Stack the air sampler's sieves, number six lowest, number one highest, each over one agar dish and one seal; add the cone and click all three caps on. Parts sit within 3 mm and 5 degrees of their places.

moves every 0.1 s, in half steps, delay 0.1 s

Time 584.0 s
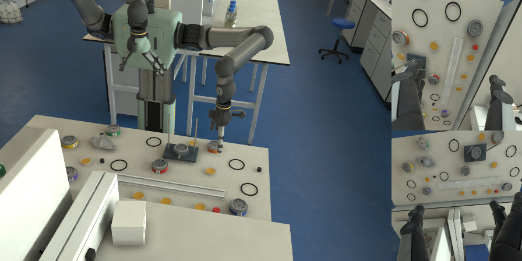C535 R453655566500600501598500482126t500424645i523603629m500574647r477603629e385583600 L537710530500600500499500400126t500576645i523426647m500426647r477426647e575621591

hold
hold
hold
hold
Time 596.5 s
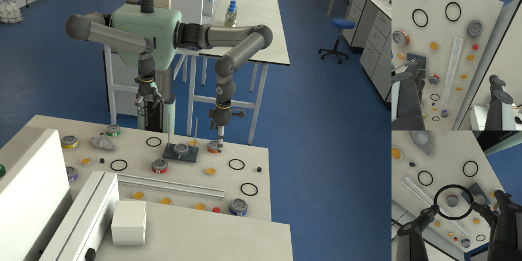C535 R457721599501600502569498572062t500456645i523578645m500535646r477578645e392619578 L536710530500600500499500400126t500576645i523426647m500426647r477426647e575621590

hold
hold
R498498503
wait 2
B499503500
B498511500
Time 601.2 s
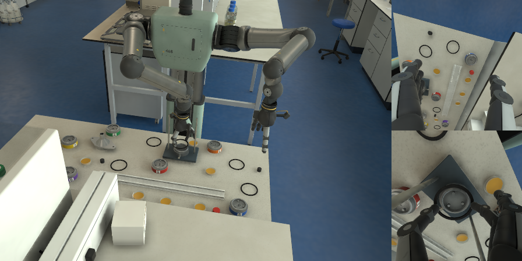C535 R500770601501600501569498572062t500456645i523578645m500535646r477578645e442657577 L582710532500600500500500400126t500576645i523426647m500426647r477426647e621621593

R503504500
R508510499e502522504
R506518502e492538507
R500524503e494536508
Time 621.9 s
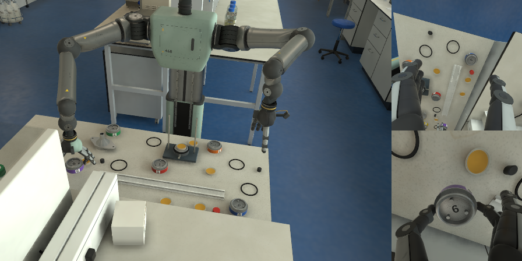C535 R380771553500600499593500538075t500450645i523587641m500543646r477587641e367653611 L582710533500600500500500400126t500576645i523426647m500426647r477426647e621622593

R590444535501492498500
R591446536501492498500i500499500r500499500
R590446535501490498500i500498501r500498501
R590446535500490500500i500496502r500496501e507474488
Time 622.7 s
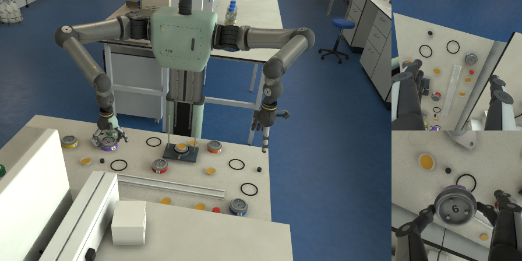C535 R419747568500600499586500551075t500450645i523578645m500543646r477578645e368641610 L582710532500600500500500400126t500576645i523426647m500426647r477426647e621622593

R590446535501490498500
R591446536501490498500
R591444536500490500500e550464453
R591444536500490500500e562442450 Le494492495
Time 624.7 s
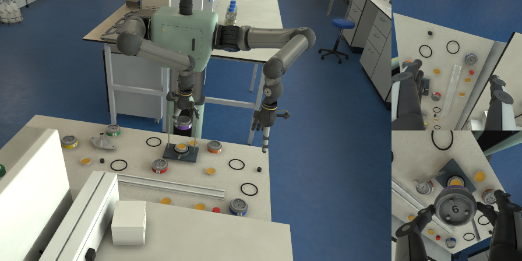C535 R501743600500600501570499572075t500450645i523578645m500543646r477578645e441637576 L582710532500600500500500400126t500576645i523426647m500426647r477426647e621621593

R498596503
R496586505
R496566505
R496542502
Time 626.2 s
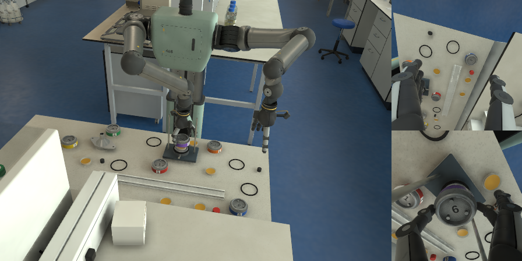C535 R501765600501600500570499572075t500450645i523578645m500543646r477578645e443653577 L582710532500600500500500400126t500576645i523426647m500426647r477426647e621621593

R498516503e499526504
R498534503e489550507
R495536503500498500500e494546508
R496530502
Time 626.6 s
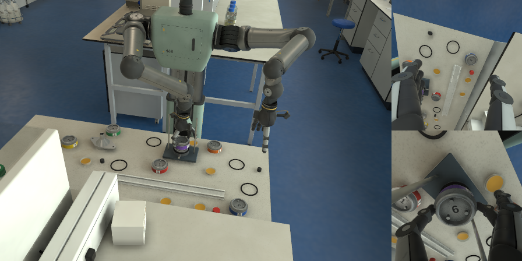C535 R501771600501600501570499572075t500450645i523578645m500543646r477578645e442660578 L582710532500600500500500400126t500576645i523426647m500426647r477426647e621621593

R499522502
R500514503e498524506
R499506504
R498502503
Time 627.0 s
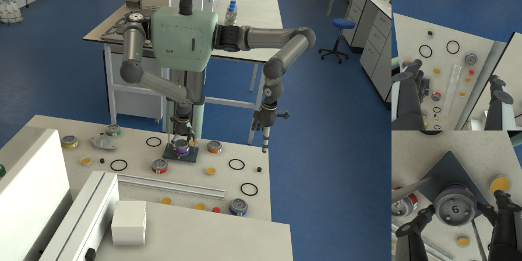C535 R501775600501600500569499572075t500450645i523578645m500543646r477578645e441664579 L582710532500600500500500400126t500576645i523426647m500426647r477426647e621621593

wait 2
Rt500511500m500483498
R498500503t500499500m500499500
Rm500501500
hold
Rt500500501m500501500
R499494502t500499500i500502499r500502499
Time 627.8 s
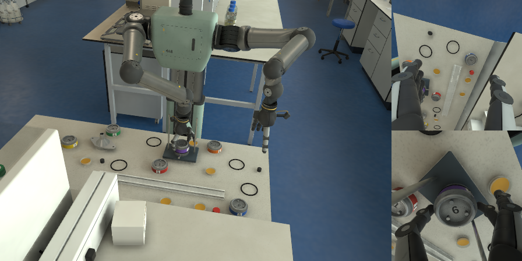C535 R501775600501600500569499572080t500448645i523578645m500545646r477578645e441664579 L582710532500600500500500400126t500576645i523426647m500426647r477426647e621621593

R499476502t500494500i500504498m500505500r500505498
R499452502501500498500t500493500i500510495m500506500r500510495
R499428502i500511494m500506500r500510495
R499406502t500496500i500513492m500506500r500514492
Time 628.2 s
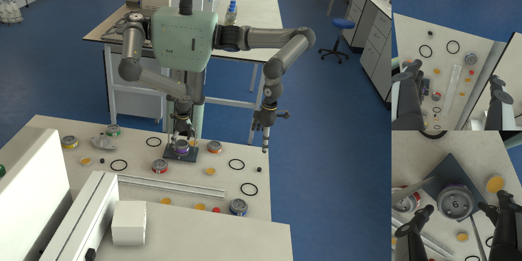C535 R501766600502600501569498572091t500442645i523586641m500551647r477586641e439658577 L582710532500600500500500400126t500576645i523426647m500426647r477426647e621621593

R500396503i500511492r500513491
R500392503i500510492r500511492e497426495
R499392502i500508493r500507494e498404499 Le498502496
R497392500502502501500t500502499i500506495r500505496e495394503
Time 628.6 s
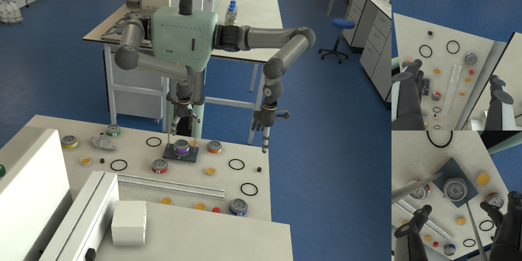C535 R501742600501600501569499572097t500440645i523599632m500555647r477600632e437641576 L582710532500600500500500400126t500576645i523426647m500426647r477426647e621621593

R486398499e483392512
R467406497t500503500e462396519
R445428495500502500500e438426520
R429452493500504500500
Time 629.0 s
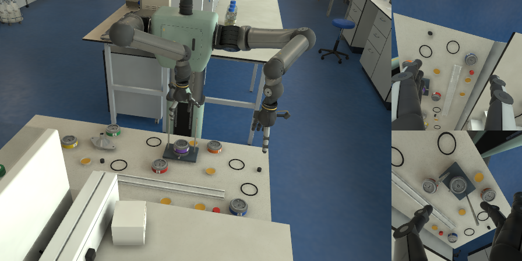C535 R494722599501600501570499571094t500443645i523602629m500555647r477603629e429620580 L582710532500600500500500400126t500576645i523426647m500426647r477426647e621621593

R410476488502504501500
R399494486502504501500
R393510487500504500500
R393518487500506500500
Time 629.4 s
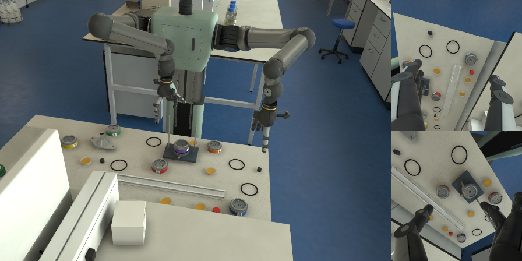C535 R473720596501600501572498569094t500443645i523602629m500555647r477603629e406619586 L582710532500600500500500400126t500576645i523426647m500426647r477426647e621621593

R397524488e403514546
R399532489502504501500
R399536486499506502500
R400540488499506502500
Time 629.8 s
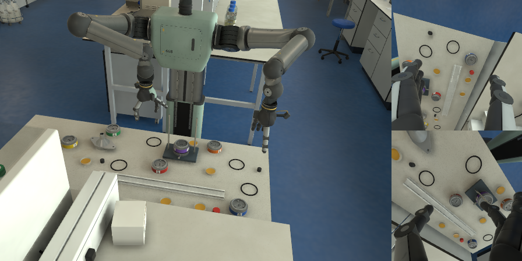C535 R451727592501600501575498566094t500443645i523602629m500555647r477603629e384624597 L582710532500600500500500400126t500576645i523426647m500426647r477426647e621622593

R400542488500506500500
R400542488500506500500
R401542490499506502500
R402542489
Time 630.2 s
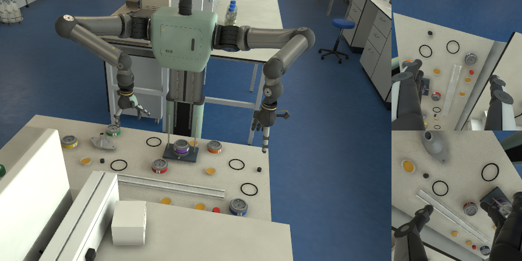C535 R429737589502600501578498563094t500443645i523602629m500555647r477603629e367632613 L582710532500600500500500400126t500576645i523426647m500426647r477426647e621622593

R405542488499504502500
R405542488499506502500e462538561
R402542489500506503500e467542558
R402542489500506500500e476528550
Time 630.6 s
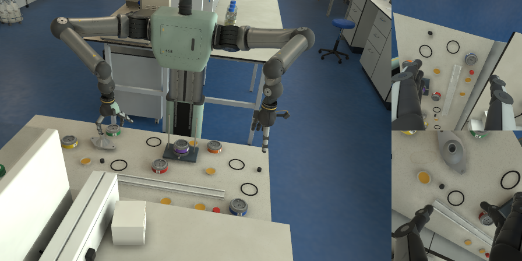C535 R408746586501600502580498560094t500443645i523602629m500555647r477603629e358640627 L582710532500600500500500400126t500576645i523426647m500426647r477426647e621622593

R402540486500506500500e481524544
R400542488499506502500
R405542488499504502500
R403540487499504502500e494524521 Le497496495
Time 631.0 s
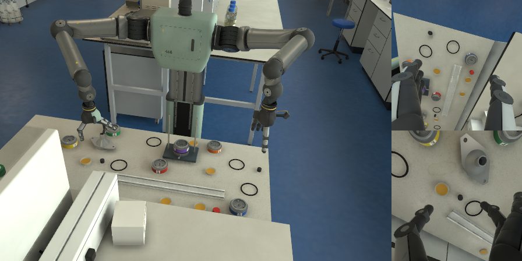C535 R383757581501600501583498556094t500443645i523602629m500555647r477603629e354645636 L582710532500600500500500400126t500576645i523426647m500426647r477426647e621622593

R403542487499506502500
R405542488
R400542488499504502500
R403540487499506502500
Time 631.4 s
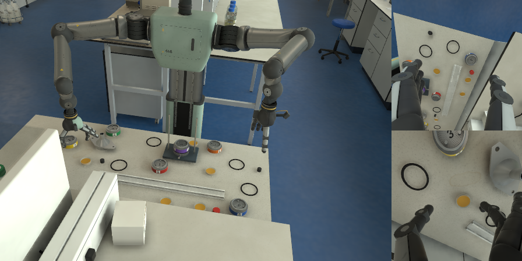C535 R362767578501600501585498553094t500443645i523602629m500555647r477603629e354649637 L582710532500600500500500400126t500576645i523426647m500426647r477426647e621622593

R403540487
R406540487499504502500
R410542488
R422540489500502500500
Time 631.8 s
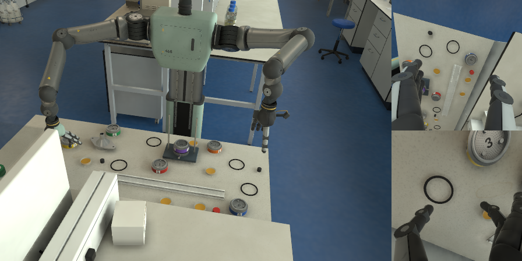C535 R341777575502600501586498551094t500443645i523602629m500555647r477603629e357655631 L582710532500600500500500400126t500576645i523426647m500426647r477426647e621622593

R445534492499502502500
R465526496
R484514500
hold
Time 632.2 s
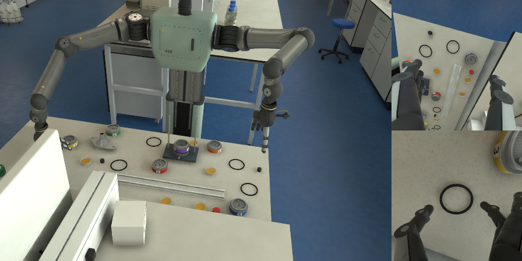C535 R335782574502600501586498550094t500443645i523602629m500555647r477603629e360661626 L582710532500600500500500400126t500576645i523426647m500426647r477426647e621622593

R500498503
hold
R502500501
R504516498
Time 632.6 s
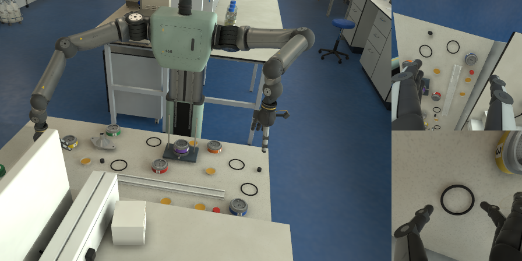C535 R335782574501600501586499550094t500443645i523602629m500555647r477603629e360661626 L582710532500600500500500400126t500576645i523426647m500426647r477426647e621622593

R505530497m500498500
R506528499t500504500m500495500
R503518500t500508500m500491500
Rt500511500m500489500
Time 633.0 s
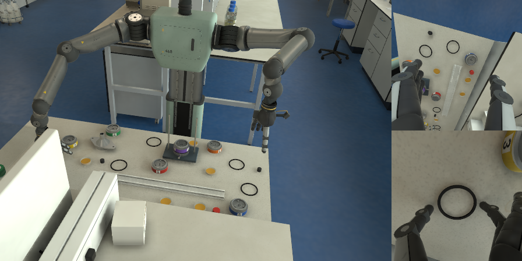C535 R336788573501600501587498550087t500446645i523602629m500550646r477603629e363665623 L582710532500600500500500400126t500576645i523426647m500426647r477426647e621622593

Rt500510500m500488500
Rm500488500
Rt500506500m500488500
Rt500493500m500488500
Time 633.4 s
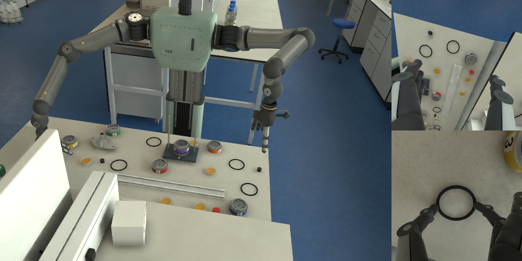C535 R336788573501600501587499550068t500454645i523602629m500539647r477603629e363665623 L582710533500600500500500400126t500576645i523426647m500426647r477426647e621622593

Rt500496500m500499500
Rt500502500i500499501m500494499r500498502
Rt500509500i500495504m500489498r500495505
Rt500512499i500494505m500483497r500494505
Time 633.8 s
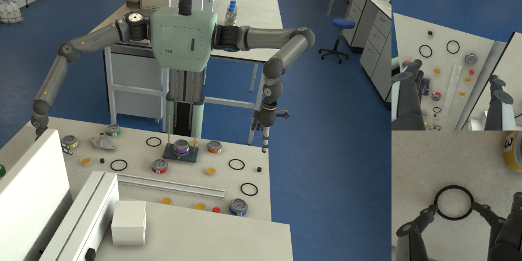C535 R336788573501600501586499550065t500453645i523601630m500536646r477601631e363665623 L582710532500600500500500400126t500576645i523426647m500426647r477426647e621622593

Ri500494505m500484497r500493505
Ri500494505r500494505
R500498503i500493505r500493505
R500494503i500493505r500493504
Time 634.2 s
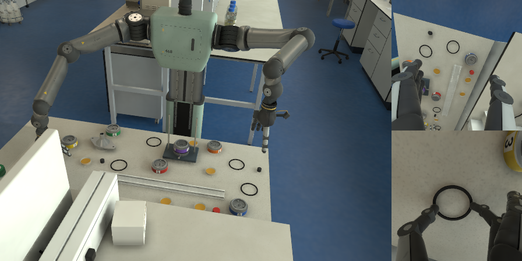C535 R336788573501600501586499550061t500455645i523593637m500534646r477593637e363665623 L582710532500600500500500400126t500576645i523426647m500426647r477426647e621622593

R503486502i500493504r500494504
R506478502500500497500i500493504r500493504
R515466504i500493504r500493504e491472505
R525458507i500493504r500495503
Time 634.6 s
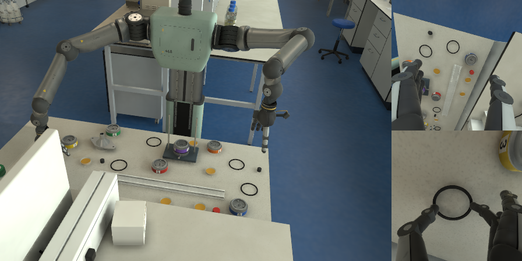C535 R337783573502600501586498550061t500455645i523585642m500534646r477584642e361661625 L582710532500600500500500400126t500576645i523426647m500426647r477426647e621622593

R542454508500498500500i500494503r500496502
R557456512
R567460512500498500500
R571462513500496500500i500498501r500498501
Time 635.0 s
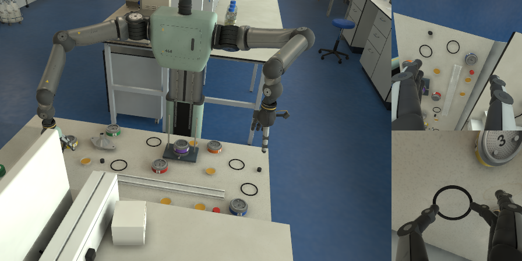C535 R348774575502600501586498551061t500455645i523579645m500534646r477581644e356654632 L582710533500600500500500400126t500576645i523426647m500426647r477426647e621622593

R573464514
R574464513501498498500
R573464511501496498500
R571466513
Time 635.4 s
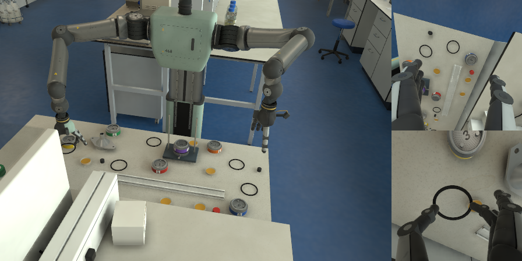C535 R364766578502600501584498554061t500455645i523578645m500533646r477579645e354650637 L582710532500600500500500400126t500576645i523426647m500426647r477426647e621622593

R573466511500496500500e500484497
R573466514
R574464513500496497500
R573466514501496498500
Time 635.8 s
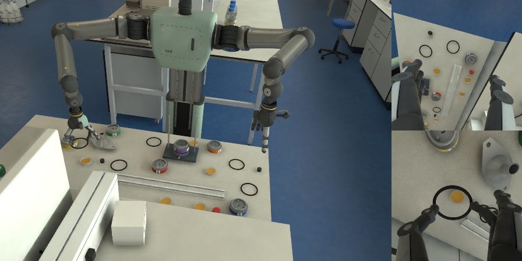C535 R380759581502600501583498556061t500455645i523578645m500533646r477579645e354647638 L582710532500600500500500400126t500576645i523426647m500426647r477426647e621622593

R571464513500496500500
R571464513500496500500
R573464511501496498500
R573466511501496498500e510486467
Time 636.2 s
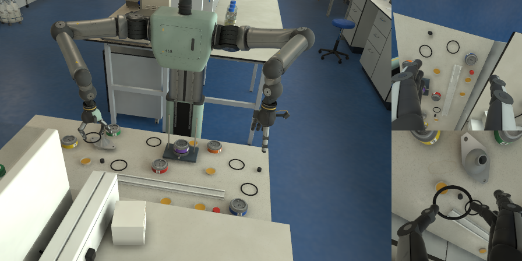C535 R396751583501600501581498558061t500455645i523578645m500533646r477579645e355646634 L582710532500600500500500400126t500576645i523426647m500426647r477426647e621622593

R574466513501496498500e513484464
R573466514500496500500e514488463
R573466514500496500500e518488458
R571464513501496498500e524486453
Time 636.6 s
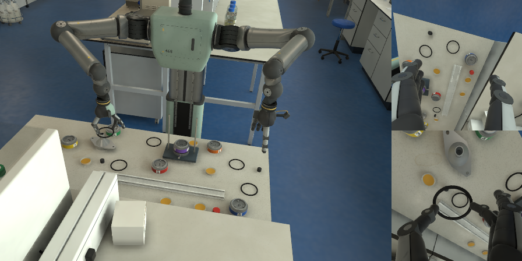C535 R412744586501600501579498561061t500455645i523578645m500533646r477579645e358643626 L582710532500600500500500400126t500576645i523426647m500426647r477426647e621622593

R571464513501496498500
R573466514500496500500
R574464513498496499500e537466443
R574464513501496498500e547456438
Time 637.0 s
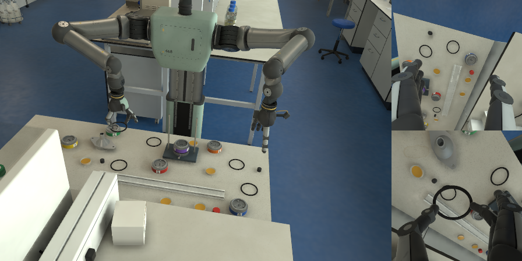C535 R428736588502600501577498563061t500455645i523578645m500533646r477579645e365638615 L582710532500600500500500400126t500576645i523426647m500426647r477426647e621622593

R571464513501496498500e551466441
R571466513500496500500e546474445
R571466513500496500500e556460445
R570466515501496498500e562450450
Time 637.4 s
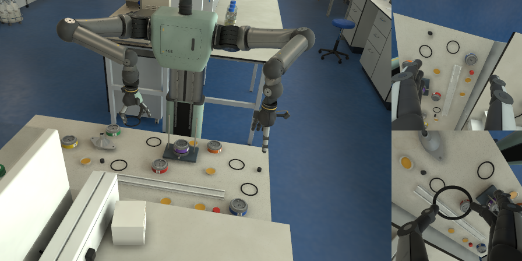C535 R444729591501600501576498565061t500455645i523578645m500533646r477579645e376630602 L582710532500600500500500400126t500576645i523426647m500426647r477426647e621622593

R573466514501496498500
R571466513498496499500
R573468514498496499500
R573472514501496498500
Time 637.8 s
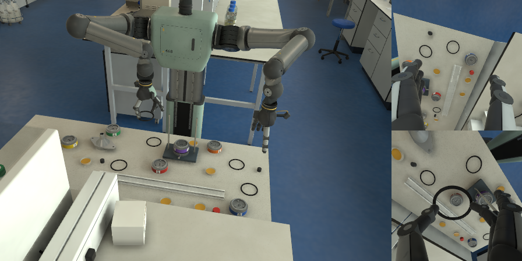C535 R460722594501600501574498568061t500455645i523578645m500533646r477579645e391622592 L582710532500600500500500400126t500576645i523426647m500426647r477426647e621622593

R574476515501496498500
R576480514500496500500e580482466
R577484515500496500500e585484470
R577488515500496500500e582492473
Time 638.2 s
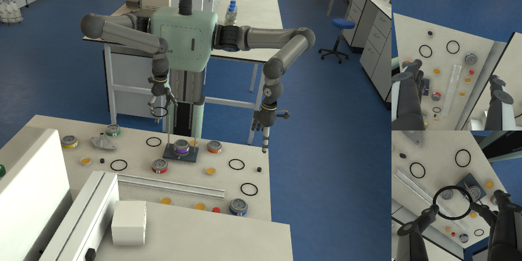C535 R477717596501600502571498570061t500455645i523578645m500533646r477579645e409618585 L582710532500600500500500400126t500576645i523426647m500426647r477426647e621622593

R577494515500496497500e580498479
R576500517
R574510515498498499500
R568522513500496500500
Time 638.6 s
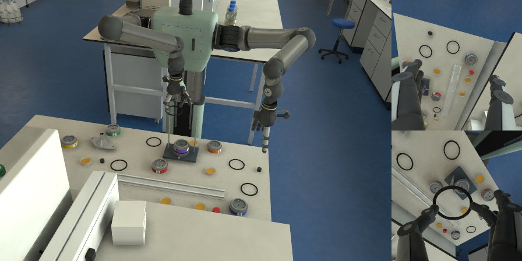C535 R494718599501600501570498571061t500455645i523578645m500533646r477579645e427619580 L582710532500600500500500400126t500576645i523426647m500426647r477426647e621622593

R550544511
R525564507
R508576503
R498578503
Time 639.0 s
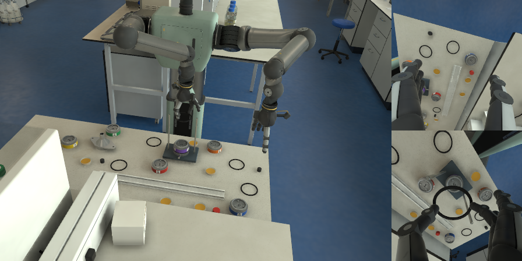C535 R502731600501600502569498572061t500455645i523578645m500533646r477579645e438629577 L582710532500600500500500400126t500576645i523426647m500426647r477426647e621621593

R496578505
R498576503
R498578503
R498576503
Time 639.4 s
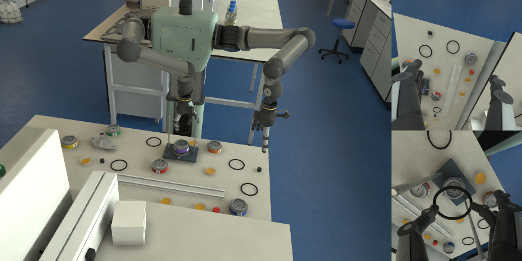C535 R502749601501600502569498572061t500455645i523578645m500533646r477579645e441642576 L582710532500600500500500400126t500576645i523426647m500426647r477426647e621622593

R498564503498500499500
R498554503
R498540503
R498528503
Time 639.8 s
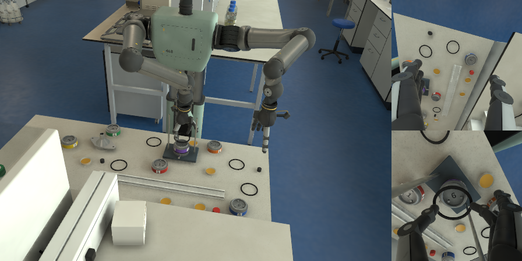C535 R502761601502600502569498572061t500455645i523578645m500533646r477579645e442651577 L582710532500600500500500400126t500576645i523426647m500426647r477426647e621622593

R499514502
hold
hold
hold
R499502504
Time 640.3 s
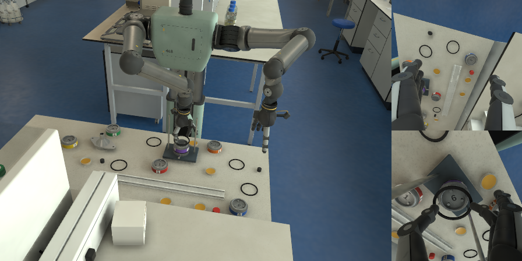C535 R502763601502600502569498572061t500455645i523578645m500533646r477579645e442652577 L582710532500600500500500400126t500576645i523426647m500426647r477426647e621622593

R499508507
R499518507
R499524504
R498522503
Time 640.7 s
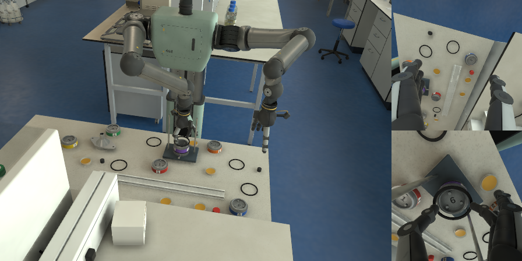C535 R502767601502600502569497572061t500455645i523578645m500533646r477579645e443655577 L582710532500600500500500400126t500576645i523426647m500426647r477426647e621622593

R496516502
hold
R499502502
hold
R500500503500500500500
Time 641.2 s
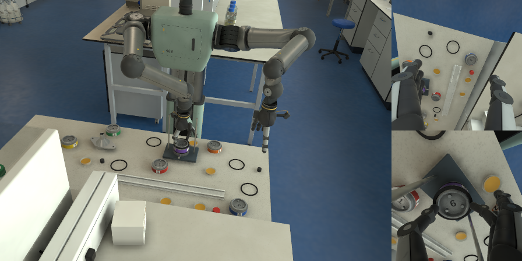C535 R502769601502600501569498572061t500455645i523578645m500533646r477579645e443657577 L582710532500600500500500400126t500576645i523426647m500426647r477426647e621622593

hold
hold
Li500495498r500495498
Li500487494r500487494
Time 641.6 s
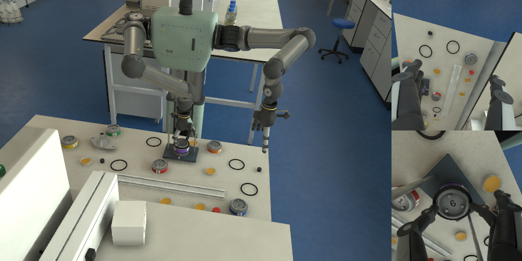C535 R502769601501600501569498572061t500455645i523578645m500533646r477579645e443657577 L582710532500600500500500400126t500576645i523425646m500426647r477425646e621622593

Li500481490r500481490
Li500484491r500484491
Li500487491r500487491
Li500489492r500489492
